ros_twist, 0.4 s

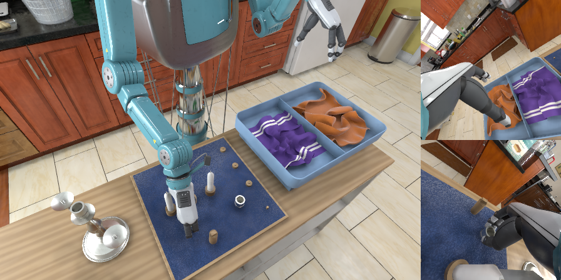R 480 -410 46, 0 0 -100, 84 -55 0, 20, tips 15 31 124, 24 65 125, 6 67 125. L 448 126 372, 0 0 -100, -100 0 0, 96, tips 15 12 123, 21 -106 124, 4 -106 125. Base. Camera 702 -559 713, -46 46 -75, 69 72 2

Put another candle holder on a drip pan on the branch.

right_twist: {linear: {x: 0.000, y: -0.003, z: 0.069}, angular: {x: 0.00, y: 0.00, z: 0.04}}
right_gripper: {position: 0.005}
right_thumb: {thumb_x: 0.003, thumb_y: 0.023, thumb_z: -0.010}
right_index: {index_x: -0.001, index_y: -0.012, index_z: -0.003}
right_middle: {middle_x: -0.002, middle_y: -0.012, middle_z: -0.006}
left_twist: {linear: {x: 0.000, y: 0.000, z: 0.000}, angular: {x: 0.00, y: 0.00, z: 0.00}}
left_gripper: {position: 0.096}
left_thumb: {thumb_x: 0.000, thumb_y: 0.000, thumb_z: 0.000}
left_index: {index_x: 0.000, index_y: 0.000, index_z: 0.000}
left_middle: {middle_x: 0.000, middle_y: 0.000, middle_z: 0.000}
cmd_vel: {linear: {x: 0.000, y: 0.000}, angular: {z: 0.000}}
